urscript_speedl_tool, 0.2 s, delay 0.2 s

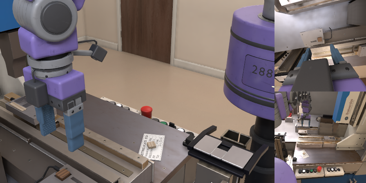R -136 316 456, 0 100 0, -78 0 62, 65. Camera 497, 0 45 89, 100 1 0

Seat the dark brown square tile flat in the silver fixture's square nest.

speedl(in_tool([-0.017, -0.004, -0.020, 0.00, -0.03, 0.00]), a=5)
rq_move(78)
